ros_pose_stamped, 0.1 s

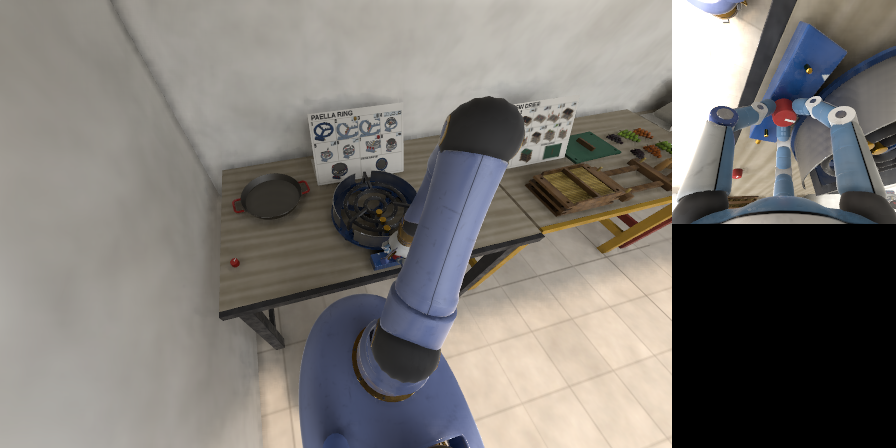R 364 -179 57, 17 -7 -98, 98 -4 18, 23, tips 0 -19 146, 17 9 146, -18 10 147. Base. Camera 11 133 809, 57 -15 -81, -25 -97 0
pose: {position: {x: 0.3640, y: -0.1794, z: 0.0569}, orientation: {x: 0.720, y: 0.688, z: 0.039, w: 0.086}}
gripper: {position: 0.0235}
thumb: {thumb_x: 0.0000, thumb_y: -0.0192, thumb_z: 0.1460}
index: {index_x: 0.0174, index_y: 0.0094, index_z: 0.1457}
middle: {middle_x: -0.0178, middle_y: 0.0096, middle_z: 0.1466}
base: {forward: 0.0000, left: 0.0000, turn_left: 0.000}

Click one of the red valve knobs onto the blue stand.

pose: {position: {x: 0.3639, y: -0.1795, z: 0.0517}, orientation: {x: 0.720, y: 0.688, z: 0.039, w: 0.087}}
gripper: {position: 0.0087}
thumb: {thumb_x: -0.0010, thumb_y: -0.0081, thumb_z: 0.1405}
index: {index_x: 0.0083, index_y: 0.0045, index_z: 0.1417}
middle: {middle_x: -0.0023, middle_y: 0.0001, middle_z: 0.1381}
